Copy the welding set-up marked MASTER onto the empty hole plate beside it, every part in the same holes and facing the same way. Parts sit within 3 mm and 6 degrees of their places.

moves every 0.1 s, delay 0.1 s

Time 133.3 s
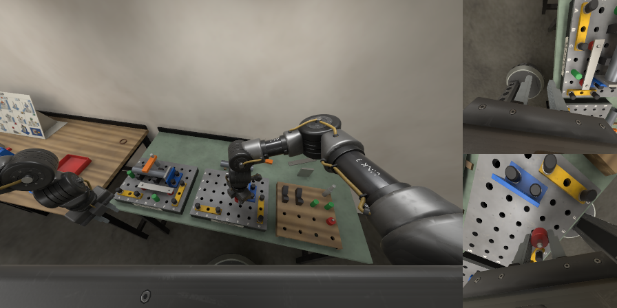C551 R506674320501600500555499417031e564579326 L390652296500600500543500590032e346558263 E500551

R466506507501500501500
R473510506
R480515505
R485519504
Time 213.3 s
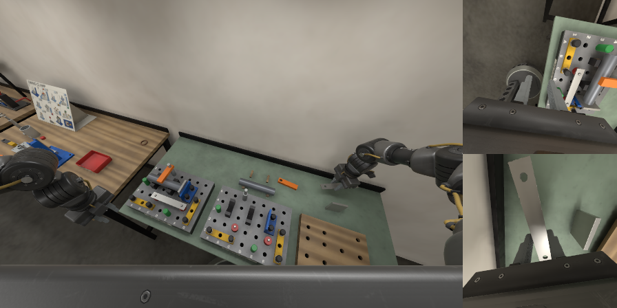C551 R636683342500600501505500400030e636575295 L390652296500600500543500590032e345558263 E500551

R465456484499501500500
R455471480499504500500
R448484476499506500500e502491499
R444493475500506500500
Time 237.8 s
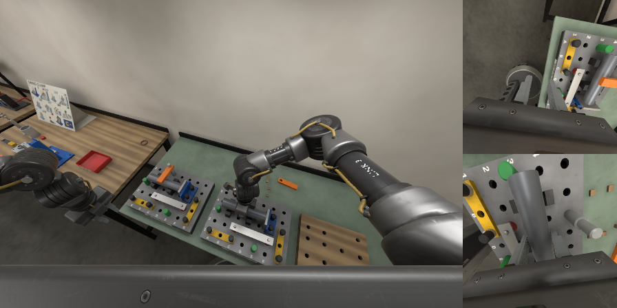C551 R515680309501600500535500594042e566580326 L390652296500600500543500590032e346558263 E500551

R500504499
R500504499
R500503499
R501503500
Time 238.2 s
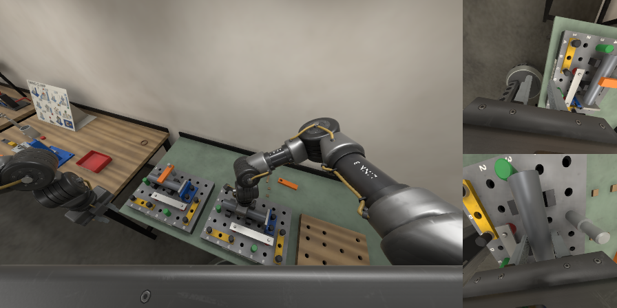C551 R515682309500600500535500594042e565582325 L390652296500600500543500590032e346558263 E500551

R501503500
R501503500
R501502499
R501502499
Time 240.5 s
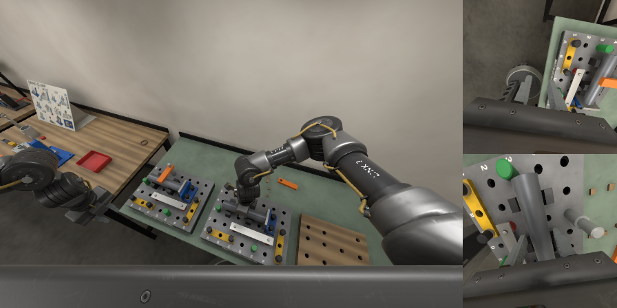C551 R516678310500600500536500593053e567579326 L390652296500600500543500590032e346558263 E500551

R531485521500501500500
R541495529500502500500
R548502534499503500500
R549507534499504500500
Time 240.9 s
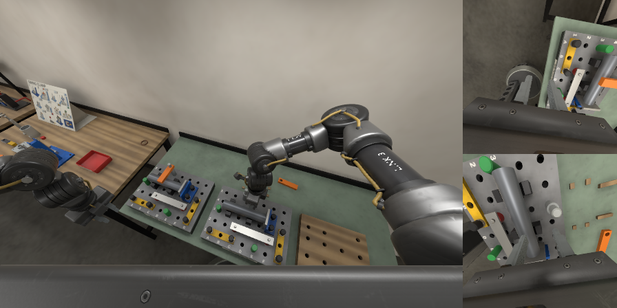C551 R528671318500600501537499593050e581572327 L390652296500600500543500590032e346558263 E500551

R549508534500504500500
R549509534501503500500e536494490
R549509535501503500500
R548508535500504500500
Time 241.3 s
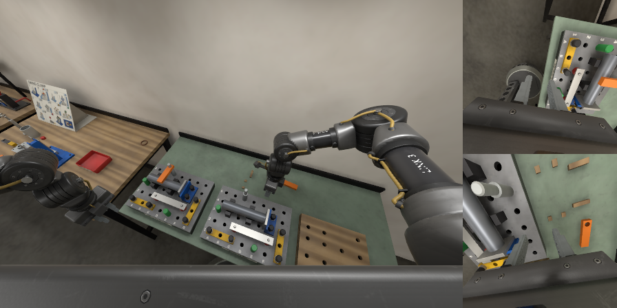C551 R549675333500600500542500591050e598570323 L390652296500600500543500590032e346558263 E500551

R548509534500504500500
R544510531500503500500
R539512527500503500500
R531513521
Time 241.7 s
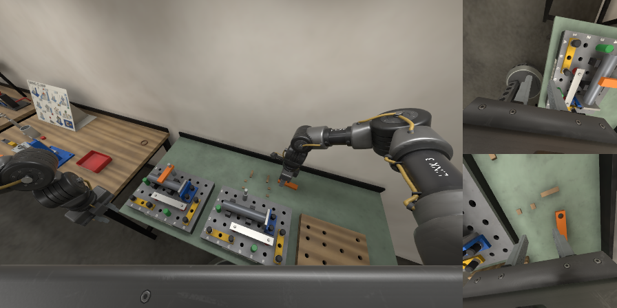C551 R569679347500600499547501589050e607570319 L390652296500600500543500590032e345558263 E500551

R523516516501501500500
R517521512
R512523509
R506520504
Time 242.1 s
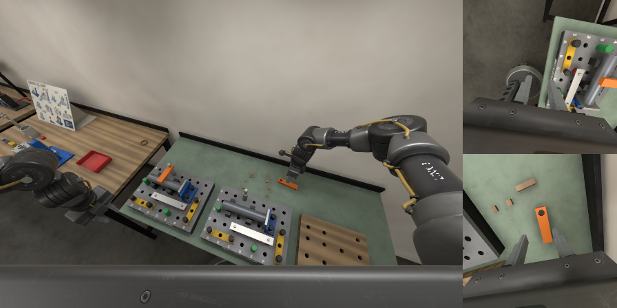C551 R580686355500600500548500588050e607575318 L390652296500600500543500590032e346558263 E500551

R501513501
hold
hold
hold
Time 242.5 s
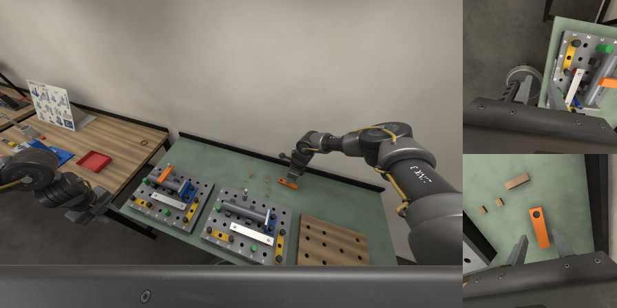C551 R582692356500600500548500588050e605579317 L390652296500600500543500590032e346558263 E500551

R500500500
hold
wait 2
R500507500
R500516500
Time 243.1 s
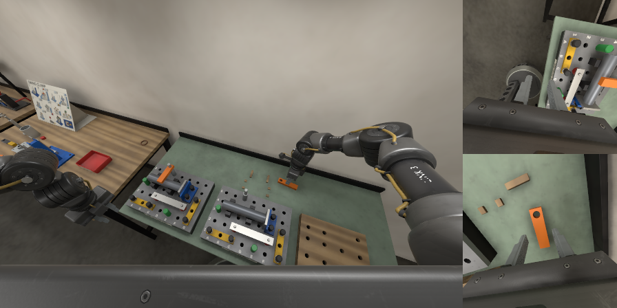C551 R582692356500600500548500588050e605579317 L390652296500600500543500590032e346558263 E500551

R499524500
R499526501
R500523501
R500517500
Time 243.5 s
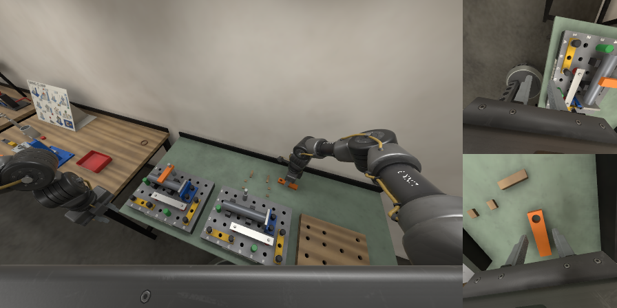C551 R581701356500600500548500588050e600586317 L390652296500600500543500590032e346558263 E500551

R500509500
R500502500
hold
R500500500500500499464
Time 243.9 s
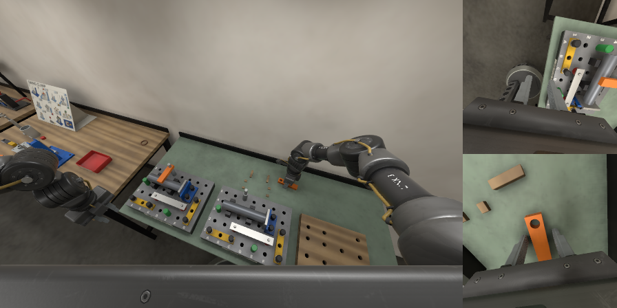C551 R581705356500600500548500588050e597590317 L390652296500600500543500590032e346558263 E500551

hold
R500500500500500500500
hold
hold
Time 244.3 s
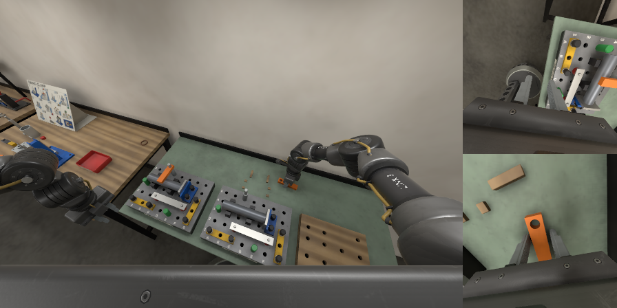C551 R581705356500600500548500588033e597590317 L390652296500600500543500590032e346558263 E500551

hold
hold
hold
R500492499
R498482498
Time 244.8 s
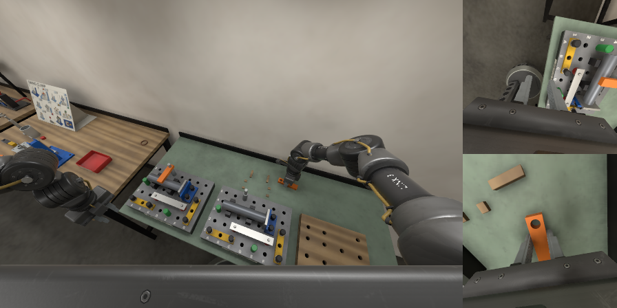C551 R581705356500600500548500588028e597590317 L390652296500600500543500590032e346558263 E500551

R490467495
R478458488500502500500
R467457482500514500500
R458462477500527500500e503482504
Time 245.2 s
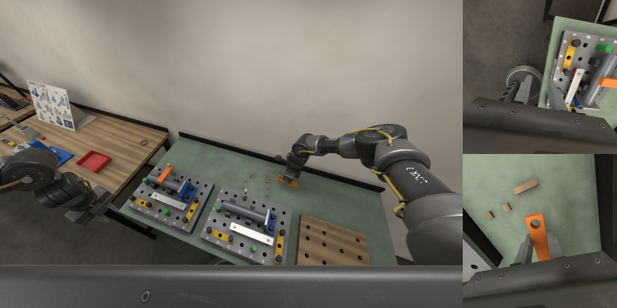C551 R575691352500600501551499586028e603581318 L390652296500600500543500590032e345558263 E500551

R452466474499534500500e495489505
R450468474499537500500e487495507
R450469473500538500500e483496508
R448468472500539500500e477495510
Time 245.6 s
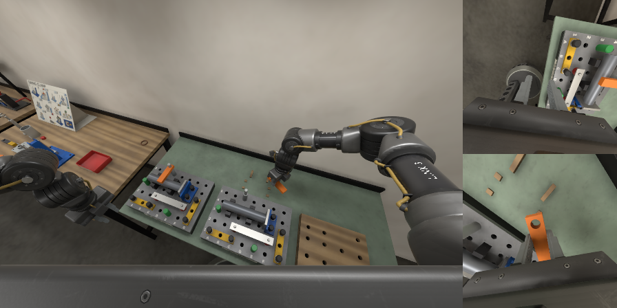C551 R555677342500600500587499550028e603576319 L390652296500600500543500590032e346558263 E500551

R448468472500538500500e470493512
R448468472499538500500e461479516
R453472474499535500500e459475515
R459476477499531500500e459475512
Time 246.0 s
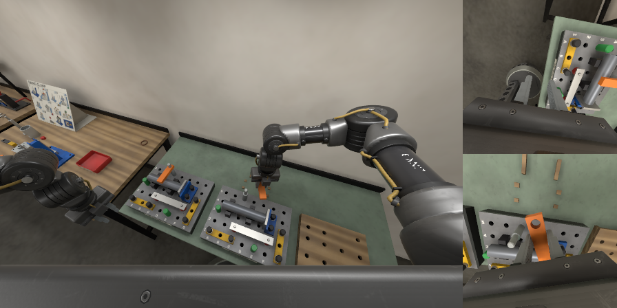C551 R534664331500600501600500496028e590571325 L390652296500600500543500590032e346558263 E500551

R466483481500524500500e464482508
R473490484500516500500e470489505
R478500487499508500500
R482508490
